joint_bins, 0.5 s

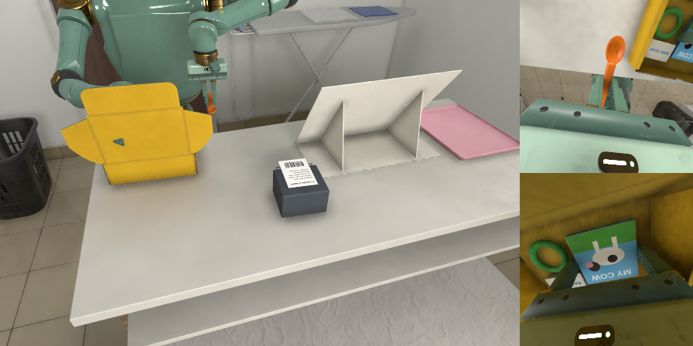R joints 67 8 -57 71 93 -126 92, 562 -59 799, 0 0 -100, 2 -100 0, 99. L joints 120 40 -112 115 126 -90 98, 455 167 932, 0 0 -100, 1 -100 0, 13. Torso joints 256. Base. Camera 1430 157 1400, -77 13 -62, 17 99 -1

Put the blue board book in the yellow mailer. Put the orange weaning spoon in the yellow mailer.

129 129 128 130 131 126 129 255 128 128 128 128 128 128 128 19 128 128 128 128
